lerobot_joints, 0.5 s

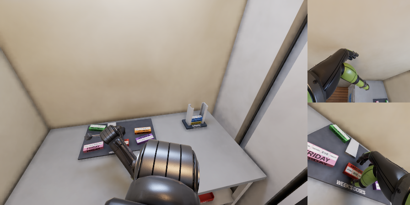R joints 1 12 35 110 -17 -83 36, 346 -555 844, 3 -11 -99, 30 -95 12, 59, tips 15 10 124, 24 84 126, 6 83 125, -10 40 66, -22 39 59. L joints 136 22 -61 77 81 -103 116, 434 44 1546, 43 -68 -59, -80 -59 10, 96, tips 15 12 123, 21 -106 124, 4 -106 125, -13 -107 122, -28 -104 102. Torso joints 459. Base. Head -79 33. Camera 39 -89 1448, 16 -82 -55, -98 -19 0
{"right_j1.pos": 1.2, "right_j2.pos": 12.1, "right_j3.pos": 34.8, "right_j4.pos": 109.7, "right_j5.pos": -17.3, "right_j6.pos": -82.6, "right_j7.pos": 36.5, "right_grip.pos": 61, "right_thumb_x.pos": 15.2, "right_thumb_y.pos": 9.9, "right_thumb_z.pos": 124.3, "right_index_x.pos": 23.8, "right_index_y.pos": 83.6, "right_index_z.pos": 125.6, "right_middle_x.pos": 6.0, "right_middle_y.pos": 83.3, "right_middle_z.pos": 125.3, "right_ring_x.pos": -10.0, "right_ring_y.pos": 40.0, "right_ring_z.pos": 66.0, "right_little_x.pos": -21.5, "right_little_y.pos": 39.4, "right_little_z.pos": 59.2, "left_j1.pos": 136.3, "left_j2.pos": 21.6, "left_j3.pos": -60.6, "left_j4.pos": 77.1, "left_j5.pos": 80.5, "left_j6.pos": -103.1, "left_j7.pos": 115.8, "left_grip.pos": 100, "left_thumb_x.pos": 15.0, "left_thumb_y.pos": 12.0, "left_thumb_z.pos": 123.1, "left_index_x.pos": 21.1, "left_index_y.pos": -105.7, "left_index_z.pos": 124.2, "left_middle_x.pos": 4.0, "left_middle_y.pos": -106.2, "left_middle_z.pos": 125.3, "left_ring_x.pos": -12.6, "left_ring_y.pos": -106.9, "left_ring_z.pos": 121.5, "left_little_x.pos": -28.1, "left_little_y.pos": -104.4, "left_little_z.pos": 102.2, "t1.pos": 459.3, "forward.pos": 0.0, "left.pos": 0.0, "turn_left.pos": 0.0, "pan.pos": -79.0, "tilt.pos": 33.4}

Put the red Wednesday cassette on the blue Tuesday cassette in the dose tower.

{"right_j1.pos": -0.6, "right_j2.pos": 12.7, "right_j3.pos": 33.3, "right_j4.pos": 107.4, "right_j5.pos": -17.0, "right_j6.pos": -79.9, "right_j7.pos": 39.6, "right_grip.pos": 61, "right_thumb_x.pos": 15.4, "right_thumb_y.pos": 9.5, "right_thumb_z.pos": 124.3, "right_index_x.pos": 23.6, "right_index_y.pos": 84.3, "right_index_z.pos": 125.6, "right_middle_x.pos": 6.0, "right_middle_y.pos": 83.6, "right_middle_z.pos": 125.2, "right_ring_x.pos": -10.0, "right_ring_y.pos": 40.0, "right_ring_z.pos": 65.9, "right_little_x.pos": -21.3, "right_little_y.pos": 39.4, "right_little_z.pos": 59.3, "left_j1.pos": 136.3, "left_j2.pos": 21.5, "left_j3.pos": -60.6, "left_j4.pos": 76.9, "left_j5.pos": 80.5, "left_j6.pos": -103.1, "left_j7.pos": 115.6, "left_grip.pos": 100, "left_thumb_x.pos": 15.0, "left_thumb_y.pos": 12.0, "left_thumb_z.pos": 123.1, "left_index_x.pos": 21.1, "left_index_y.pos": -105.6, "left_index_z.pos": 124.2, "left_middle_x.pos": 4.0, "left_middle_y.pos": -106.2, "left_middle_z.pos": 125.3, "left_ring_x.pos": -12.6, "left_ring_y.pos": -106.9, "left_ring_z.pos": 121.5, "left_little_x.pos": -28.2, "left_little_y.pos": -104.4, "left_little_z.pos": 102.2, "t1.pos": 458.7, "forward.pos": -0.1, "left.pos": 0.1, "turn_left.pos": 0.0, "pan.pos": -78.9, "tilt.pos": 33.4}
